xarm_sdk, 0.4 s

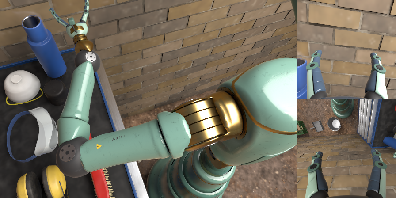R 354 60 1387, 0 0 -100, 0 100 0, 83, tips 0 -50 96, 0 49 97. L 475 347 1253, 96 1 26, -1 -100 7, 83, tips 0 50 96, 0 -49 97. Camera -103 346 1741, 42 -19 -89, -35 -94 4
right.set_servo_cartesian([353.6, 60.4, 1387.2, -179.9, -0.1, -179.9])
right.set_gripper_position(850)
right.move_thumb(0.0, -49.5, 96.4)
right.move_index(0.0, 49.0, 96.9)
left.set_servo_cartesian([474.6, 347.0, 1253.3, 14.5, -74.2, 165.5])
left.set_gripper_position(850)
left.move_thumb(0.0, 49.6, 96.4)
left.move_index(0.0, -49.3, 96.7)

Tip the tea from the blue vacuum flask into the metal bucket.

right.set_servo_cartesian([353.6, 60.3, 1386.7, -179.9, -0.1, -180.0])
left.set_servo_cartesian([455.0, 368.8, 1184.2, 24.7, -75.7, 182.9])
